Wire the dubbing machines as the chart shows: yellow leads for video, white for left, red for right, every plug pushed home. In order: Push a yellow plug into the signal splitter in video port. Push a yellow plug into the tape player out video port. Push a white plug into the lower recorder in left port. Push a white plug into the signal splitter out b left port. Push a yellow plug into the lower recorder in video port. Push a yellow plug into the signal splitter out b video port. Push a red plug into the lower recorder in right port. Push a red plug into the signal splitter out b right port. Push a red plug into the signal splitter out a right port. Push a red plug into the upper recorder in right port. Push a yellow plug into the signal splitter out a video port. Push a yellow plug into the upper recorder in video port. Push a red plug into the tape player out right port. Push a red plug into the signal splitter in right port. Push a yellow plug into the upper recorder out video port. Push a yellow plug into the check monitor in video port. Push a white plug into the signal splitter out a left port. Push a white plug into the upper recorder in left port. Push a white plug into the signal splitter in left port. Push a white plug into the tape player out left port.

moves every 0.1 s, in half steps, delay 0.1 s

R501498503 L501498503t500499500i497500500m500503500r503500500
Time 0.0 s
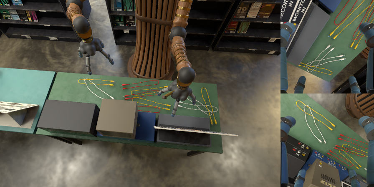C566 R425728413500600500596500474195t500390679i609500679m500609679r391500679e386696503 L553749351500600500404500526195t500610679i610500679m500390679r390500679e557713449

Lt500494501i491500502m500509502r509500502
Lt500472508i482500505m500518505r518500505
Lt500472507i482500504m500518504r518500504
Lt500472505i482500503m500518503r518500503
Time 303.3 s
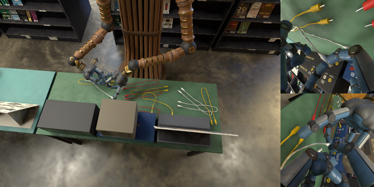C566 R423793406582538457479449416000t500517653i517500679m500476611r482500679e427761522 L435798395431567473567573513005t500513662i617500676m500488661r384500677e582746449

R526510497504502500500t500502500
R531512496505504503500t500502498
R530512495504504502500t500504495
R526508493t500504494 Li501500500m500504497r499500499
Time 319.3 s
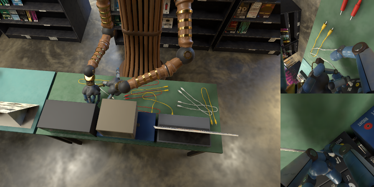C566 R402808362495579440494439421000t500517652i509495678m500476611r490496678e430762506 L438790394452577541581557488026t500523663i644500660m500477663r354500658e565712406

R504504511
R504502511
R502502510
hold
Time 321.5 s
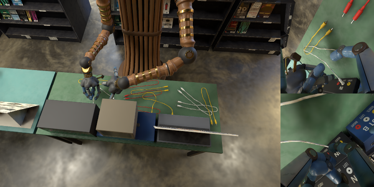C566 R403799376506579439492439421000t500517653i518501679m500476611r483500679e428762518 L438790393454583532588548502026t500523663i644500660m500477663r354500658e567708404

R497462577501484471500t500502500 L503500499498472481500e490474484
R498466566500482469500 L504498500496472480500
R498472557500482469500t500504495 L504498500496470480500
R496476552500482469500 L504498497498470481500
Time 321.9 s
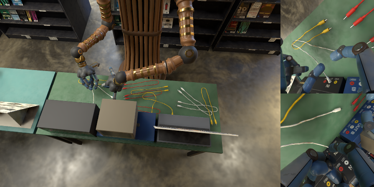C566 R403790393529575441488442420000t500515656i518501679m500476611r483500679e428761526 L439790393461590521591535522026t500523663i644500660m500477663r354500658e566703401

R497478550500482469500t500504494 L503500499498472481500
R498480548500482469500 L504502497496472480500
R499482547502484470500 L504504496496470480500
R499482542501484471500 L505506494498470481500e466486492
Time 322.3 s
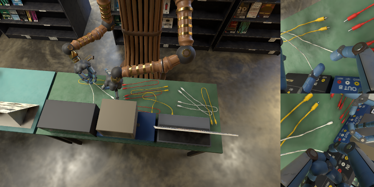C566 R403785404552566446485444418000t500517652i518501679m500476611r483500679e428761524 L440791391471595511588522542026t500523663i644500660m500477663r354500658e561700399

R499484538499482470500 L504512487498470481500
R498490535500482469500t500502498 L504518479496472480500
R498492530501484471500t500502499 L502526474496472480500
R499494524500486478500 L501528471497472483500
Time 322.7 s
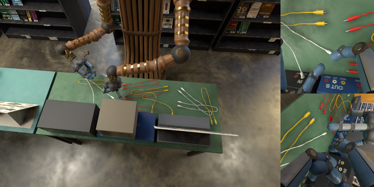C566 R403782413571552453483448416000t500517652i518501679m500476611r483500679e427762517 L441794388483598505578511562026t500523663i644500660m500477663r354500658e553698398

R503498517499490484500t500502500e487500476 L502524479497478487500
R504498509501492489500t500502500e481498493 L501518485498486490500
R504498509501494494500t500502500e480498499 L502516487497488492500
R501498507501496494500t500503498e482498500 L502516487497488492500
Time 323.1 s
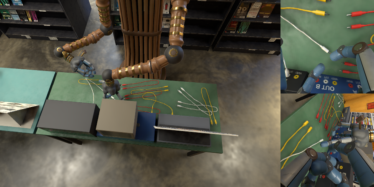C566 R403781417581542459483450415000t500516655i518501679m500476611r483500679e425762514 L441800382493600502567503574026t500523663i644500660m500477663r354500658e544699398

R500498504500498496500t500504495 L501516485497488492500
L501516485497488492500
R502498501t500504494 L503510490498492495500
hold
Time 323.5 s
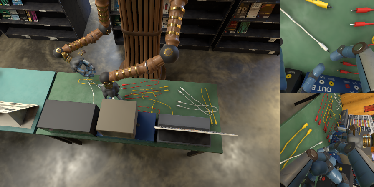C566 R403781417583540461483451415000t500516654i518501679m500476611r483500679e422761514 L441804379500600500560500580026t500523663i644500660m500477663r354500658e538700400

hold
hold
Rt500502498 L500508504
Rt500502499 L496520507500502500500
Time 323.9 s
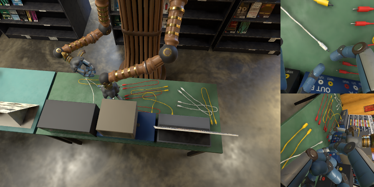C566 R403781417583540461483451415000t500517652i518501679m500476611r483500679e422761514 L441804378500600500559500581026t500523663i644500660m500477663r354500658e538700400

L495528511e483510507
Rt500502499 L494530513499502502500
Rt500502499 L491532513499504502500
Rt500502500 L492532512
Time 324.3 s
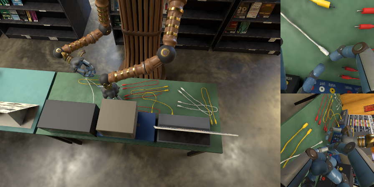C566 R403781417583540461483451414000t500517653i518501679m500476611r483500679e422762514 L440810380500600500560500580026t500523663i644500660m500477663r354500658e535702401

Rt500502500 L496528509
Rt500502498 L500524504
Rt500504495 L504518502
Rt500504494 L504514502
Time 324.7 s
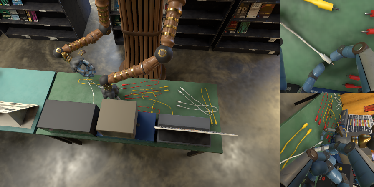C566 R403781417583540460483451415000t500515656i518501679m500476611r483500679e422762514 L438817381500600500561500579026t500523663i644500660m500477663r354500658e532706404

Rt500504495
Rt500503496 Li504500496
hold
Li505500495m501500500
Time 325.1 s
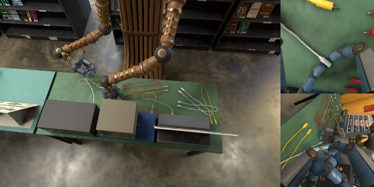C566 R403781417583540461483451415000t500517652i518501679m500476611r483500679e422762514 L439819381500600500561500579025t500523663i644500660m500478663r354500658e532707405

Lt500499500i504500496m501501500
Rt500502499 Lt500493500i502500498m500507500
Lt500495500m500505500
Rt500502499 Lt500497498i500500499m500505497r502500501
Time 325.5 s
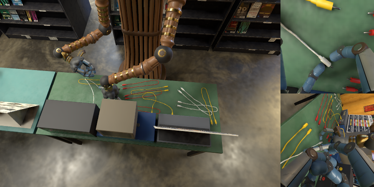C566 R403781417583540461483451415000t500517652i518501679m500476611r483500679e422762514 L439819381500600500561500579021t500520663i644500659m500479663r354500658e532707405

Rt500502499 Lt500495496i497500503m500509494r505500505
Rt500502500 Lt500493496i493500506m500511493r508500506
Rt500502500 Lt500494497i490500508r508500506
Lm500505497r508500506
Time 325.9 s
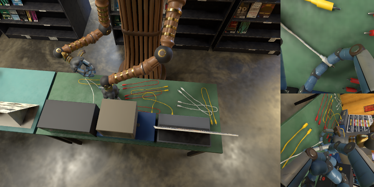C566 R403781417583540460483451415000t500516655i518501679m500476611r483500679e422762514 L438819381500600500561500579006t500514660i643500660m500488659r359500661e532707405

Rt500504495 Lt500496498i490500508m500507496r508500506
Lr508500506
Rt500504494 Lt500495497i490500508
Li489500508m500508495r508500506
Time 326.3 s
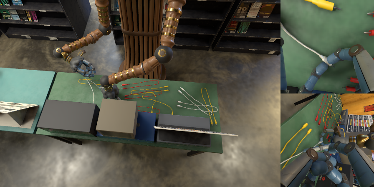C566 R403781417583540460483451415000t500517653i518501679m500476611r483500679e422762514 L438818381499600500561500579005t500514661i641500662m500488660r362500664e532707405

L504500502
L504494500e495490497
L504488500t500494497i492500506r508500505
Rt500502499 L501484503i492500506r508500505
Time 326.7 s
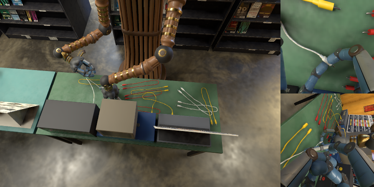C566 R403781417583540460483451415000t500517652i518501679m500476611r483500679e422762514 L439817381500600500561500579005t500513661i636500666m500488660r367500668e532706404

L500482504i492500505m500509494r508500505
Rt500502499 L501478503t500494496i496500503r508500505
Rt500502499 L504482502
Rt500502500 Li498500501m500510493
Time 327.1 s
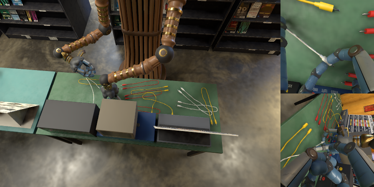C566 R403781417583540461483451415000t500517654i518501679m500476611r483500679e422761514 L439814381500600500561500579005t500513662i629500671m500488661r377500674e533704403

Rt500502500 L501496503i499500500
Rt500502498
Rt500504495
Rt500504494 L504496502499502502500
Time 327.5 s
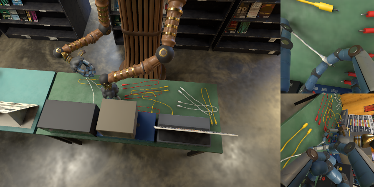C566 R403781417583540461483451415000t500515656i518501679m500476611r483500679e422761514 L439813381500600500561500579005t500513662i623500675m500488661r379500675e533704403

Rt500504495 L504488506495506506500
Rt500503496 L507480513490512511500
R512502499 L509472518487514513500
R521506493 L507468521483516516500e554488487
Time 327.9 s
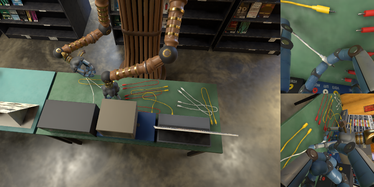C566 R403781417583540460483451415000t500517652i518501679m500476611r483500679e422761514 L439810383494600495566508575005t500513662i622500675m500488661r379500675e538703401

R527510491 L509470522482518518500
R530512490t500502499 L508474520482520518500
R533512487e491496522 L506478519484518519500
R535512488t500502499 L507482517485518517500
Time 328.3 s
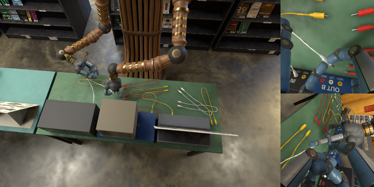C566 R409783414583540461483451414000t500517652i518501679m500476611r483500679e422761518 L440804387480596483573527563005t500513662i622500675m500488661r379500675e551701399

R536514487t500502499 L507486517483518516500
R536516487t500502500 L507488517482518518500
R538516487t500502500 L507490517482518518500
R538516486 L508488515482518518500
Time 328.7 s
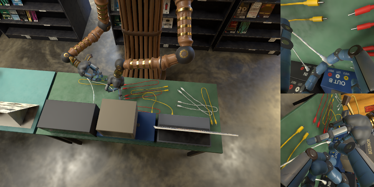C566 R417787411583540461483451414000t500516655i518501679m500476611r483500679e420760523 L440801390465590474576544548005t500513662i622500675m500488661r379500675e562703400

R538516487t500504495 L506490514484518519500
R537516489 L507492513484520519500e548512515
R532514489t500504494 L507494513482520518500
R528512489 L507494513482518518500
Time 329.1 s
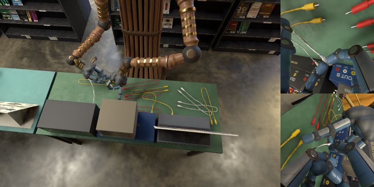C566 R425791408583540461483451414000t500517653i518501679m500476611r483500679e420760525 L441799392449580469575559529005t500513662i622500675m500488661r379500675e572706404

R522510491 L506496510484516519500
R520508492 L504498509485516517500
R519506494 L503500508489512513500
R515504496t500502499 L503500508493508510500
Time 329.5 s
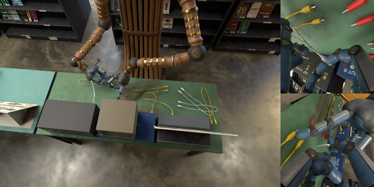C566 R429794406583540461483451415000t500517652i518501679m500476611r483500679e420760525 L441798394436570467570570512005t500513662i622500675m500488661r379500675e582711409

R507502499 L503500504495504506500
Rt500502499 L502498501
Rt500502499
Rt500502500
R504500500t500502500
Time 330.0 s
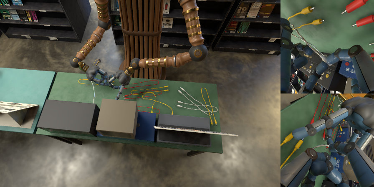C566 R431794405583540461483451415000t500517654i518501679m500475611r483500679e420760526 L441798394433566467568573509005t500513662i622500675m500488661r379500675e585714412

R513504496t500502498
R521508488497498501500t500504495
R528510485t500504494
R529510483t500504495
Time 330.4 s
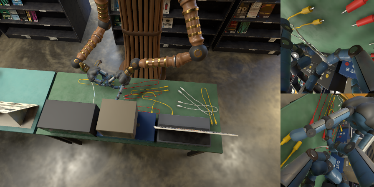C566 R433795404583540461483450415000t500516655i518501679m500476611r483500679e420760525 L441798394433566467568573509005t500513662i622500675m500488661r379500675e585714412

R525508486500500500500
R520506492
R511502496
hold
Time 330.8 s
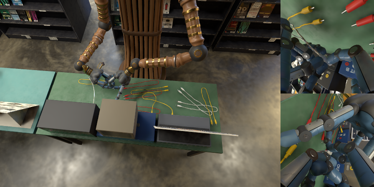C566 R438798400583539461484450415000t500517652i518501679m500476611r483500679e421760523 L441798394433566467568573509005t500513662i622500675m500488661r379500675e585714413

Rt500502498
Rt500502499
Ri493499499r508500499
Rt500502499
Rt500502500i492500498r509500498
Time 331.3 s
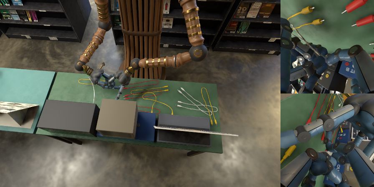C566 R439798400583540461484450415000t500517654i515500678m500476611r486500679e421760523 L441798394433566467568573509005t500513662i622500675m500488661r379500675e585714413

Rt500502500i490500497r507500497
Rt500502498r512500494
Rt500504495i490500496r514499492
Rt500504494i487500493r515499491
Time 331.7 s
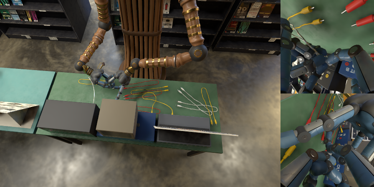C566 R439798400583540461484450415000t500515656i511500679m500476611r489500679e421760523 L441798394433566467568573509005t500513662i622500675m500488661r379500675e585714413

Rt500504495i484500491r516499490
hold
Ri484501490
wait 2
Lt500497498i504500498m500505497
L502498501t500501500i501500500m500501500
L503498499m500499500
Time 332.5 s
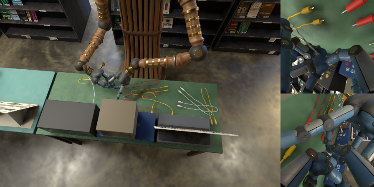C566 R439798400583540461484450415000t500517652i511500679m500476611r490500678e421760523 L441798394433566467568573509005t500513662i622500675m500488661r379500675e585714413

L504498497t500502500m500498500
L507496499t500502500m500497500
L513492500t500503500i503500498m500496500r498500499e509484491
L523484503t500507500i509500494m500492500r487500492
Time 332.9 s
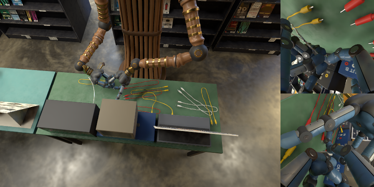C566 R439798400583540461484450415000t500517653i511500679m500476611r490500678e421760523 L442797394433566467568573509009t500515662i621500676m500487661r379500675e586713412

L531478504i515500490m500492501r482500488
L535474511t500505501i521500485r483500488
L535472511i517500488r488500491
L521482508i510500492r492500493
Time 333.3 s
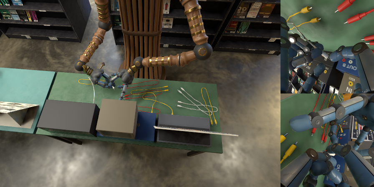C566 R439798400583540461484450415000t500517653i511500679m500476611r490500678e421760523 L448793395433566467568573509023t500522662i631500670m500479662r363500665e592709412

Li505500496
Li507500494r498500498
Lr495500496
Lr495500496
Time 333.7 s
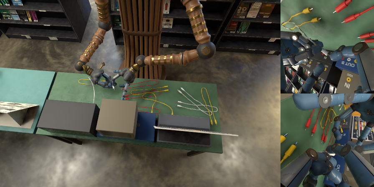C566 R439798400583540461484450415000t500517652i511500679m500476611r490500678e421760523 L450791396433566467568573509025t500523663i642500661m500478662r359500662e595708412

hold
R502498501500502504500 L510496503501504498500
R502498501500506513500 L523494503505508498500
R503498499499510520500 L532492503509514496500
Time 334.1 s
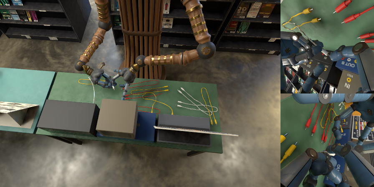C566 R439798400582541461484450415000t500517653i511500679m500476611r490500678e421760524 L451791396433567468568573508025t500523663i646500658m500478662r355500659e595706411

R504496497499512524500 L538490504512518495500
R505498494500514527500 L541488503513520493500
R505498489502516528500 L540490500514520494500
R506496487501516530500 L538492496514520494500
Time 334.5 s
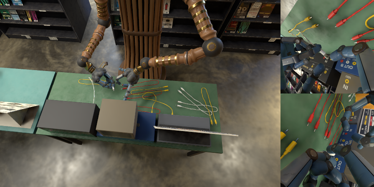C566 R439798399570554454486448416000t500516653i511500679m500476611r490500678e419759531 L459790397432571481572569505025t500523663i646500658m500478662r356500659e597689404

R506498483499514529500 L534494495514520494500
R506498479499514529500 L530494493514522494500
R508498475502516528500 L527496491515522492500
R508500475502516528500 L525496490515520492500
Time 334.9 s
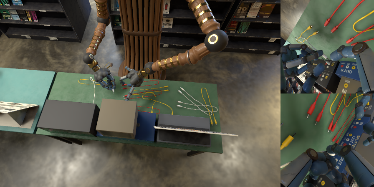C566 R440798394552568448488445417000t500517652i511500679m500476611r490500678e418758534 L466789396434575499575566501025t500523663i646500658m500478662r356500659e590666394

R508500475499514529500 L521496488513520493500e406412473
R506500474498512526500 L517496488512520495500e429442485
R506502474500512522500 L515498492512516495500e459472493
R505506476502510519500e507506472 L514500494510514494500e477492497
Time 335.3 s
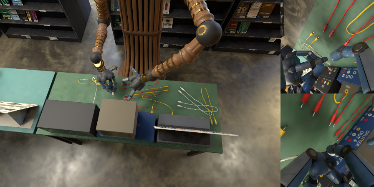C566 R440799388531576443491443418000t500517652i511500679m500476611r490500678e419759531 L471788394438577516578563497025t500523663i646500658m500478662r356500659e574648389

R507508472500510518500 L515500492507514495500
R506522456500512522500e507502481 L513502491509516496500e477502497
R504534444500514527500e530514437 L510504489512518495500e475512496
R504530437503514526500 L508502488512516495500
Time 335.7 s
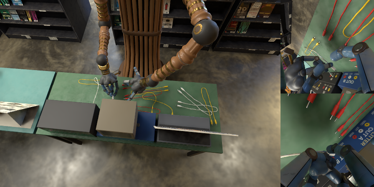C566 R441802380514580441493442419000t500517653i511500679m500476611r490500678e421760525 L474789393443578528579561492025t500523663i646500658m500478662r356500659e570647388

R503522441502512523500 L507502490510514494500e479514496
R502510452500506513500 L504500493507510495500
R499504466 L504502497504508496500
R497500483 L503500499
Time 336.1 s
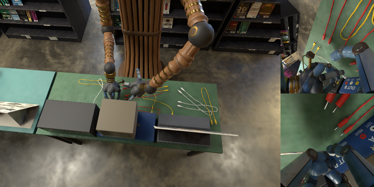C566 R441808367498581442496442419000t500517653i511500679m500476611r490500678e428762511 L476789390450577540581558489025t500523663i646500658m500478662r356500659e566649387

L499498502500502500500
hold
hold
hold
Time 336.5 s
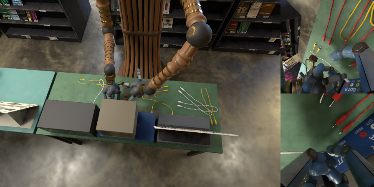C566 R440808365497581442496442419000t500517652i511500679m500476611r490500678e430762509 L476790390452577542581557487025t500523663i646500658m500478662r356500659e565649387

hold
L497500501
R499498502
hold
L499498502
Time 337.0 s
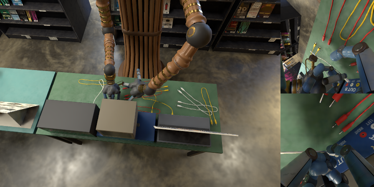C566 R440808364497581442496442419000t500517653i511500679m500475611r490500678e430762509 L476790390452577542581557487025t500523663i646500658m500478662r356500659e564650387

R500500500
hold
R503498499
R504498496
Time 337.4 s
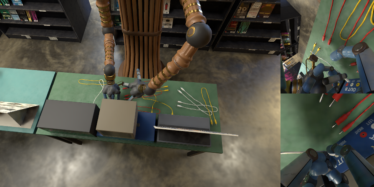C566 R440808364497581442496442419000t500517653i511500679m500476611r490500678e430762509 L476790390452577542581557487025t500523663i646500658m500478662r356500659e564650387

R505498494
R503498495
R502498496
R500498496
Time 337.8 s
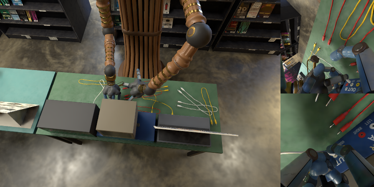C566 R441808363497581442496442419000t500517652i511500679m500476611r490500678e430762507 L476790390452577541581557487025t500523663i646500658m500478662r356500659e564650387

R499498493
R499496493
R498496495
hold
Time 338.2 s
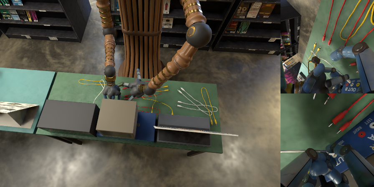C566 R441808362497581442496442419000t500517653i511497679m500476611r490497678e431762506 L476790390452577541581557487025t500523663i646500658m500478662r356500659e564650387

hold
hold
R500498500
R500496504
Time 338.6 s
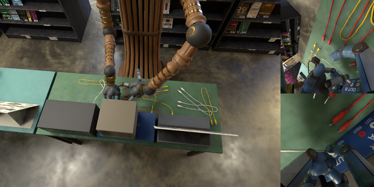C566 R441808362497581442496442419000t500516653i511497679m500476611r490497678e431762506 L476790390452577542581557487025t500523663i646500658m500478662r356500659e564650387

R499496506
R500498504
hold
hold
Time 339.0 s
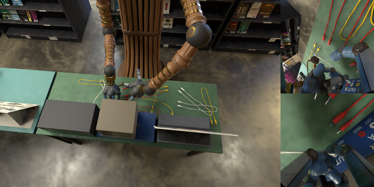C566 R441808362497581442496442419000t500517653i511499679m500476611r490499678e431762507 L476790390452577542581557487025t500523663i646500658m500478662r356500659e564650387

R499498502
hold
R498498499
R499498497
R498498495
R499498493
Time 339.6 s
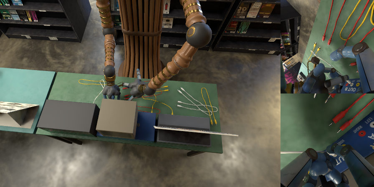C566 R441808362497581442496442419000t500517653i511499679m500476611r490499678e431762506 L476790390452577541581557487025t500523663i646500658m500478662r356500659e564650387

hold
hold
hold
R500498496
